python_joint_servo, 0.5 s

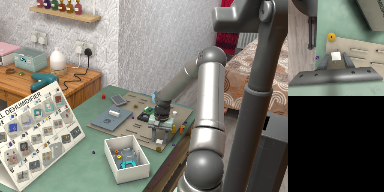R joints 75 49 30 104 -38 37 -127, 356 -401 23, 0 0 -100, 97 26 0, 46. Torso joints 480. Base. Camera -114 744 921, 39 -79 -47, -88 -46 5
arm.servo_j([1.302, 0.855, 0.522, 1.823, -0.666, 0.651, -2.211])
arm.gripper.move(0.046)
torso.move(0.480)
base.move(0.000, 0.000, 0.000)

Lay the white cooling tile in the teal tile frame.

arm.servo_j([1.301, 0.855, 0.521, 1.823, -0.667, 0.650, -2.210])
arm.gripper.move(0.020)
